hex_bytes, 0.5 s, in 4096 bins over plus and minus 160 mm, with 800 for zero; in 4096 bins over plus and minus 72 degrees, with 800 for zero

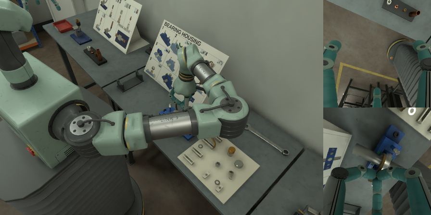R 87 680 619, -4 100 -4, -76 -6 -64, 2, tips 0 -11 132, 7 4 131, -7 4 131. L -584 467 1065, 0 100 0, 100 0 4, 142, tips 0 82 147, 71 -41 147, -71 -41 147. Base. Camera 792, 0 75 67, 100 0 0

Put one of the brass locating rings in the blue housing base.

80A7FB803800800800FFF800800800800800800800800800800800800800800800000800800800800800800800800800800800800
